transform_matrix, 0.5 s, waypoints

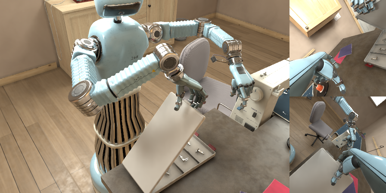R 505 -8 304, 14 -34 -93, 6 94 -33, 52, tips 16 55 128, 25 123 127, 6 123 127, -11 124 122, -28 127 106. L 540 314 203, 0 0 -100, -91 42 0, 43, tips 16 -43 128, 16 -135 128, 7 -69 81, -9 -63 72, -21 -60 63. Camera 983 -565 891, -63 49 -60, 61 79 0
right matrix: -0.989 0.056 0.137 0.505 0.007 0.942 -0.336 -0.008 -0.147 -0.331 -0.932 0.304; gripper: 0.052; thumb: 0.016 0.055 0.128; index: 0.025 0.123 0.127; middle: 0.006 0.123 0.127; ring: -0.011 0.124 0.122; little: -0.028 0.127 0.106
left matrix: -0.422 -0.907 -0.002 0.540 -0.907 0.422 -0.002 0.314 0.002 0.001 -1.000 0.203; gripper: 0.043; thumb: 0.016 -0.043 0.128; index: 0.016 -0.135 0.128; middle: 0.007 -0.069 0.081; ring: -0.009 -0.063 0.072; little: -0.021 -0.060 0.063

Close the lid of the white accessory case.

right matrix: -0.993 0.049 0.105 0.510 -0.004 0.890 -0.455 0.071 -0.116 -0.453 -0.884 0.208; thumb: 0.016 0.054 0.127; little: -0.028 0.128 0.106
left matrix: -0.422 -0.907 -0.002 0.540 -0.907 0.422 -0.003 0.314 0.003 0.000 -1.000 0.203; index: 0.016 -0.136 0.128; ring: -0.010 -0.063 0.071; little: -0.020 -0.060 0.063
